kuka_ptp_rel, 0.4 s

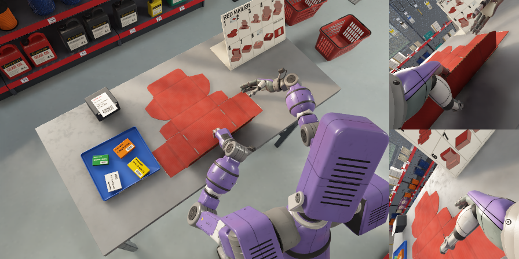R joints 75 18 0 30 65 -73 32, 668 -200 79, -1 97 -26, 78 -15 -60, 96, tips 15 -13 123, 21 106 124, 4 106 125, -12 107 121. L joints 44 14 -45 113 0 -88 42, 477 14 29, 9 -1 -100, -99 9 -9, 52, tips 15 -13 125, 21 -80 126, 4 -80 125, -12 -81 121. Torso joints 480. Base. Camera 76 402 1235, 38 -22 -90, -39 -92 6

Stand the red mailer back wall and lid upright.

R: PTP_REL {A1 -0.40, A2 0.08, A3 0.05, A4 0.80, A5 0.03, A6 -0.18, A7 0.35}
L: PTP_REL {A1 1.98, A2 0.45, A3 1.17, A4 -3.16, A5 3.51, A6 3.29, A7 -3.09}
L: GRIP(52.7)
SET_base({forward -16.7, left -23.3, turn_left 2.39})
